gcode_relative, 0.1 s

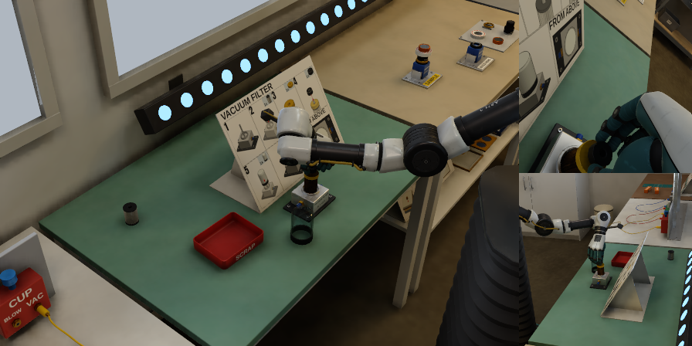R 536 -288 132, 0 0 -100, -53 -85 0, 22, tips 15 28 124, 21 66 126, 4 64 125, -13 61 122, -28 64 109. Base. Camera 424 1041 1161, 15 -77 -62, -98 -19 0

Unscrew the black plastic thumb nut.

G91 G1 X0.0 Y0.0 Z0.0 A0.0 B0.0 C0.0 S4.7
M100 (thumb) 1.0 4.2 -2.2
M100 (index) 0.0 -1.9 -1.2
M100 (middle) 0.0 -1.0 -1.2
